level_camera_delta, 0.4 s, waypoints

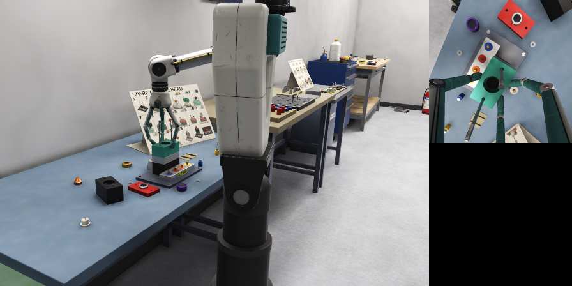R -191 427 1382, 1 100 0, -88 1 47, 51, tips 0 -50 199, 17 13 198, -21 13 198. Base. Camera 548, 1 29 96, 100 -3 0

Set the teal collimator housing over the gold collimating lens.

R500502500500500500505t500497500i502501500m497502500 B500500500
